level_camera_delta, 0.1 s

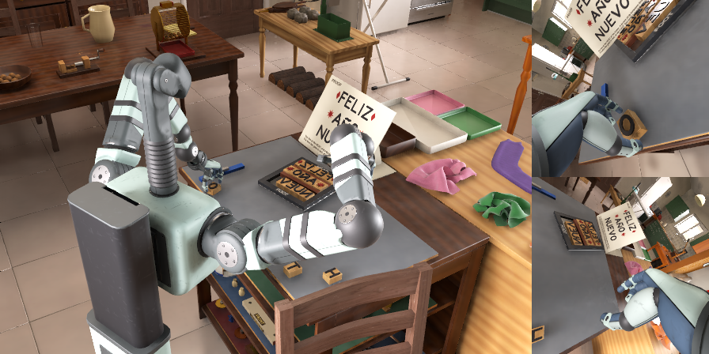R 237 831 1201, 0 100 0, 38 0 93, 28, tips 12 11 104, 12 68 105, 5 37 63, -8 34 56. L -171 1070 1559, 0 100 0, -60 0 -80, 37, tips 12 -6 104, 13 -73 105, 5 -37 62, -8 -34 55. Base. Camera 1108, 0 55 83, 100 0 0

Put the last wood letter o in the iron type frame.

R500500500500500500499t500500500i500500500m500500500r500500499 L500504500500500500501t500500500i500500500m500500499r500499499 B500500500
